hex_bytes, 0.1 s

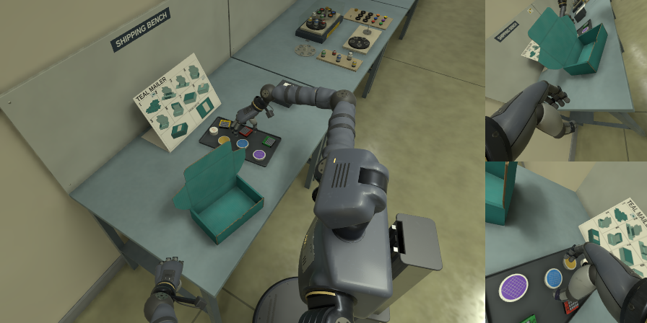R 5 1044 1027, 1 100 -1, -98 0 -19, 70, tips 15 6 125, 23 90 126, 6 91 125, -10 40 66, -21 39 59. L -215 1019 355, -10 98 17, -3 17 -99, 40, tips 14 -19 124, 21 -74 126, 4 -74 125, -13 -75 121, -27 -77 109. Base. Camera 1152, -1 77 63, 100 1 0

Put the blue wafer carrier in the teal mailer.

7878298707E97F178C5C27F36D181780D87A7FF80087280D80080D8258008008268017F97FF800800800960800800800800800800800800800800800800800800800800800800
